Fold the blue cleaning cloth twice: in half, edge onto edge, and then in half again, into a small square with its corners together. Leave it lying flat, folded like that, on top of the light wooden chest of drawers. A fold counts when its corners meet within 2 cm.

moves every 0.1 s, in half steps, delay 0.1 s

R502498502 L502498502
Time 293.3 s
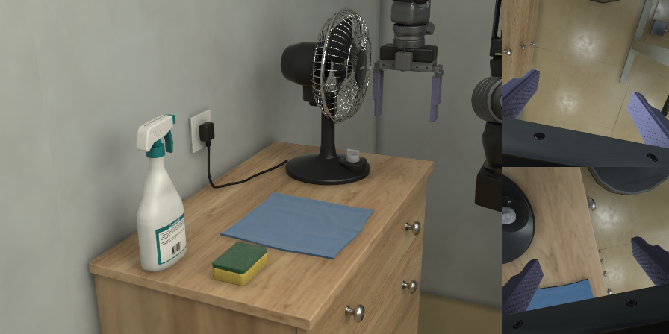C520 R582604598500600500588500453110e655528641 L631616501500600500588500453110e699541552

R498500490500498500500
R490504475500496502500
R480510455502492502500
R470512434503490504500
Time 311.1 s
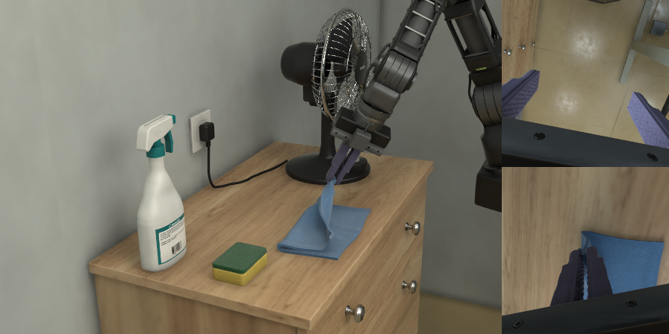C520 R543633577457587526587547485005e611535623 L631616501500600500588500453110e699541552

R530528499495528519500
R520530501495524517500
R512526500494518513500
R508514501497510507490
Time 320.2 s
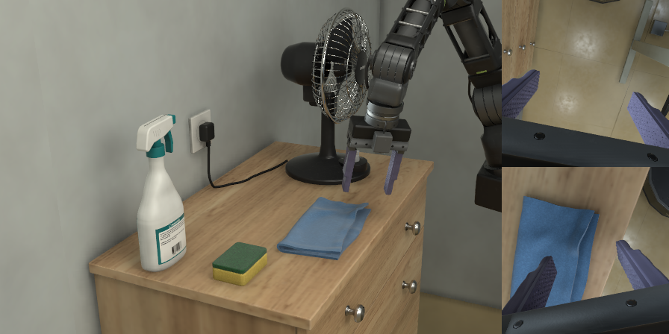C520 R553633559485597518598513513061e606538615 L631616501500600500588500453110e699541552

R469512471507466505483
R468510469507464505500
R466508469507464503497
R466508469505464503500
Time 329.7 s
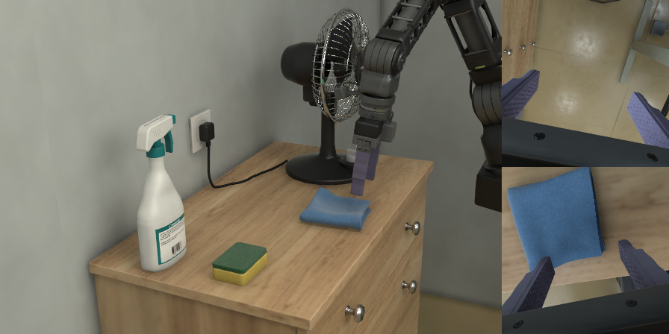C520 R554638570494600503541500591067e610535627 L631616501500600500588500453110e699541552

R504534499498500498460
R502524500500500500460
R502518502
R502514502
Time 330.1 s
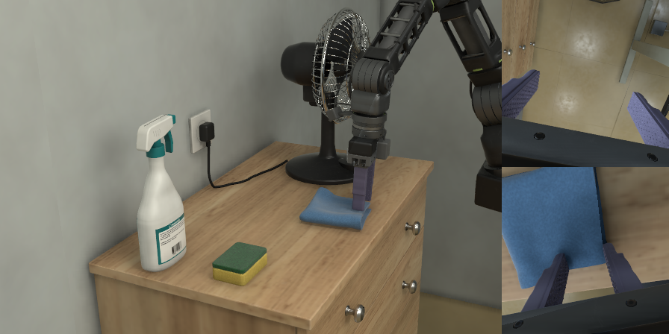C520 R555644570496600502541500591031e607537624 L631616501500600500588500453110e699541552

R502508502
hold
hold
hold
R505486503
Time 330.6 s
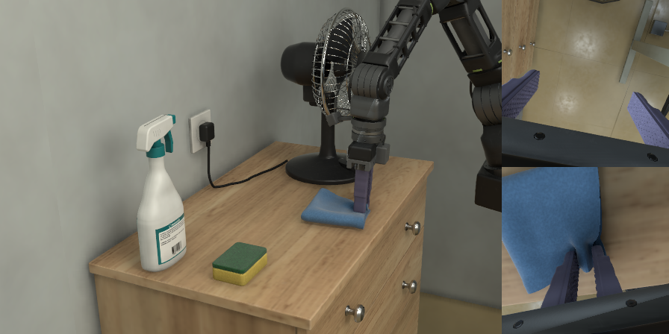C520 R554645570495600502541500591019e607537624 L631616501500600500588500453110e699541552

R505468503500500502511
R505452503501498504500
R505438503503498508540
R507424505506500513540
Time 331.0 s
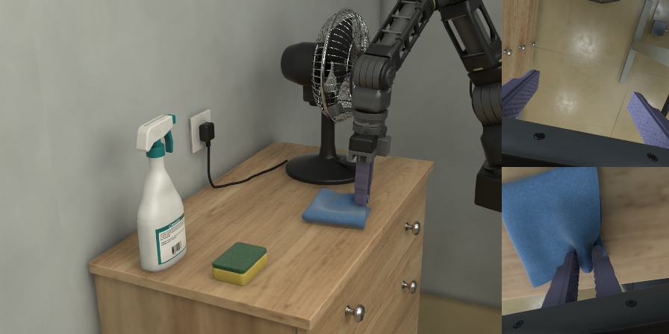C520 R555636570492600503541500591029e611535628 L631616501500600500588500453110e699541552

R507418507509502519540
R507424507510500521540
R505436505509500517540
R505452503506500513540
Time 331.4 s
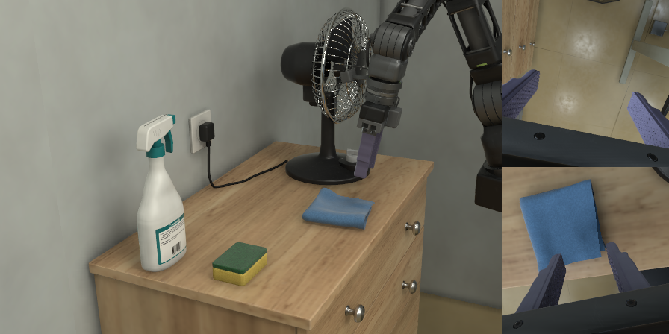C520 R556621572480598508541501591061e616532633 L631616501500600500588500453110e699541552

R503466504504500510533
R503482504
hold
hold
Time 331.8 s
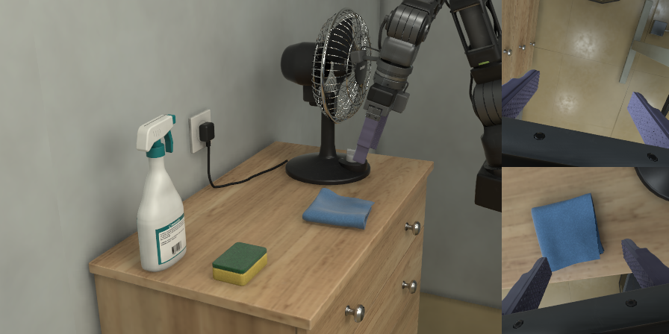C520 R556615572474596510541501591098e618532635 L631616501500600500588500453110e699541552

hold
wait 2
R504498499
hold
hold
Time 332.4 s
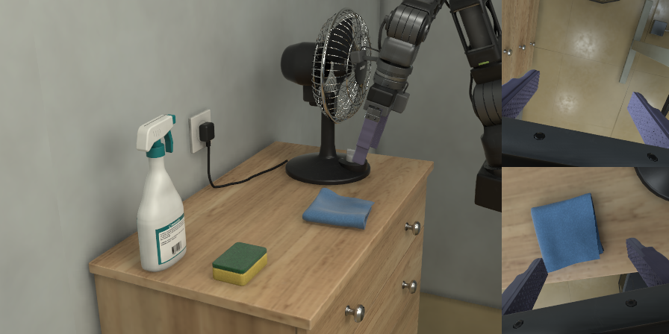C520 R556615572475596511541501591098e617532635 L631616501500600500588500453110e699541552

hold
hold
hold
hold
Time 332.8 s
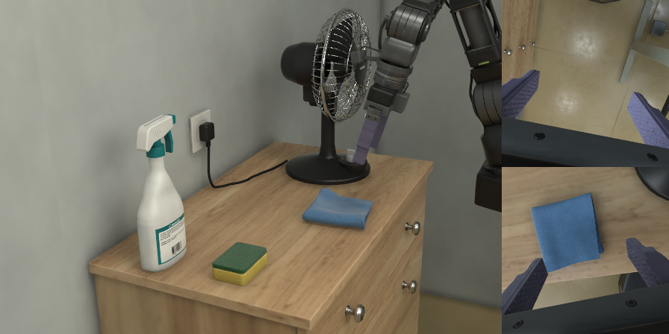C520 R556615572475596511541501591098e617532635 L631616501500600500588500453110e699541552

hold
hold
hold
hold
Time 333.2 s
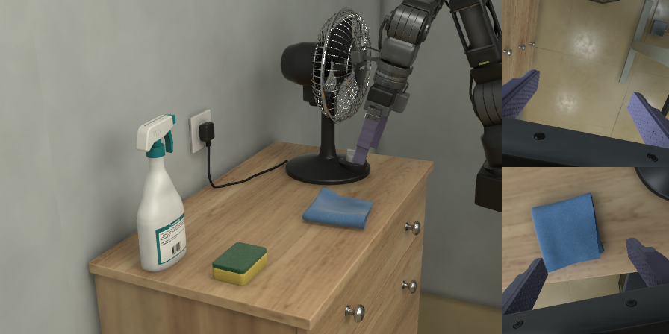C520 R556615572475596511541501591098e617532635 L631616501500600500588500453110e699541552

done
